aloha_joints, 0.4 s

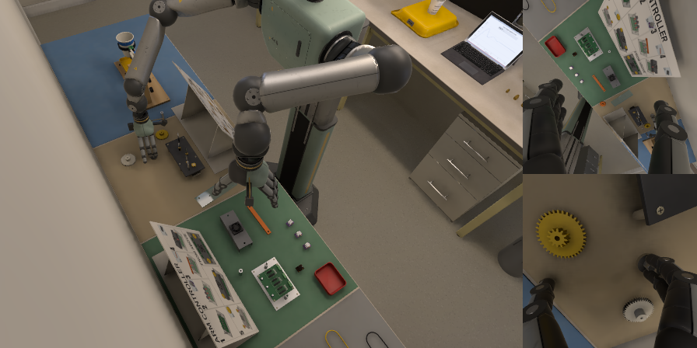R joints 76 32 -119 65 -47 6 59, 589 -272 881, 4 10 -99, 35 93 11, 126, tips 0 -88 137, 23 58 147, 0 57 147, -23 103 128. L joints 144 36 -144 85 -79 42 -96, 559 365 1364, 0 0 -100, 77 -63 0, 126, tips 0 76 145, 23 -74 147, 0 -74 147, -23 -74 147. Torso joints 936. Base. Camera 848 704 2160, -38 -38 -84, -80 60 8
[2.517, 0.623, -2.507, 1.490, -1.379, 0.737, -1.674, 1.00, 0.000, 0.076, 0.145, 0.023, -0.074, 0.147, 0.000, -0.074, 0.147, -0.023, -0.074, 0.147, 1.330, 0.562, -2.078, 1.140, -0.813, 0.111, 1.022, 1.00, 0.000, -0.088, 0.137, 0.023, 0.058, 0.147, 0.000, 0.057, 0.147, -0.023, 0.103, 0.128, 0.936, 0.000, 0.000, 0.000]

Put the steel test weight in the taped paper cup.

[2.519, 0.625, -2.507, 1.493, -1.379, 0.736, -1.673, 1.00, 0.000, 0.076, 0.145, 0.023, -0.074, 0.147, 0.000, -0.074, 0.147, -0.023, -0.074, 0.147, 1.343, 0.565, -2.076, 1.160, -0.831, 0.098, 1.033, 1.00, 0.000, -0.088, 0.137, 0.023, 0.056, 0.147, 0.000, 0.057, 0.147, -0.023, 0.104, 0.128, 0.936, 0.000, 0.000, 0.000]
